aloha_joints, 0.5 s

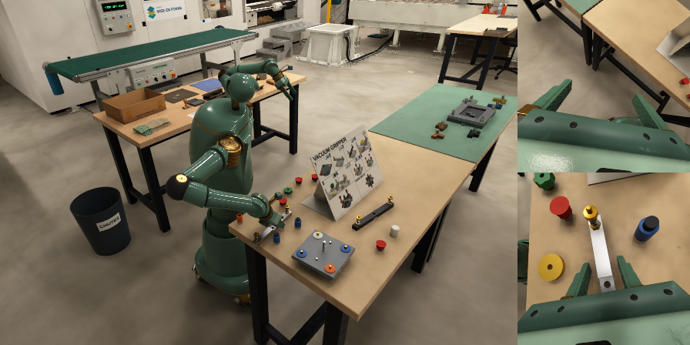R joints 86 119 -100 133 -83 51 -71, 299 -387 19, 33 47 -82, 82 -57 1, 48. L joints 71 123 -36 129 -85 75 -14, 369 435 277, 61 -10 -79, -17 -99 0, 110. Torso joints 256. Base. Camera 346 -1427 953, -9 83 -55, 100 8 -5
[1.247, 2.145, -0.621, 2.248, -1.481, 1.301, -0.236, 1.00, 1.509, 2.077, -1.748, 2.325, -1.454, 0.898, -1.246, 0.44, 0.256, 0.000, 0.000, 0.000]

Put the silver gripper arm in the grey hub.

[1.247, 2.146, -0.622, 2.248, -1.481, 1.301, -0.237, 1.00, 1.506, 2.079, -1.734, 2.328, -1.454, 0.912, -1.243, 0.00, 0.256, 0.000, 0.000, 0.000]
